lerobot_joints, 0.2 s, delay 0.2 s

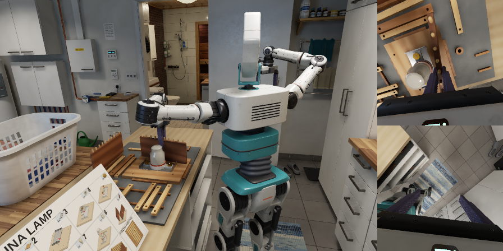R joints -7 122 33 104 -52 102 -150, 349 -369 319, 0 0 -100, 0 -100 0, 128. L joints 51 107 -46 134 -78 87 -108, 268 407 121, 0 0 -100, 66 -75 0, 14. Torso joints 408. Base. Camera -895 761 647, 86 -38 -33, -42 -91 -3
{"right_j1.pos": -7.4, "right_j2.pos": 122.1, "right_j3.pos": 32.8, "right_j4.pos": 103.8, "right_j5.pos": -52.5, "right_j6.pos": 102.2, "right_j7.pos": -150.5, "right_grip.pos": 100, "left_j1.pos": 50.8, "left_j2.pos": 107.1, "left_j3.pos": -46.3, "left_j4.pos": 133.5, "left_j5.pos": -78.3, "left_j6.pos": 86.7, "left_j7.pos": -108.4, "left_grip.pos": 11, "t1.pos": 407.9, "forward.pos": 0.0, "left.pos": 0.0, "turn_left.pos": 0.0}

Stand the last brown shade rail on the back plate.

{"right_j1.pos": -7.4, "right_j2.pos": 122.1, "right_j3.pos": 32.8, "right_j4.pos": 103.8, "right_j5.pos": -52.5, "right_j6.pos": 102.2, "right_j7.pos": -150.5, "right_grip.pos": 100, "left_j1.pos": 50.7, "left_j2.pos": 106.9, "left_j3.pos": -46.3, "left_j4.pos": 133.6, "left_j5.pos": -78.5, "left_j6.pos": 86.8, "left_j7.pos": -108.1, "left_grip.pos": 26, "t1.pos": 407.8, "forward.pos": -0.3, "left.pos": 0.0, "turn_left.pos": 0.0}
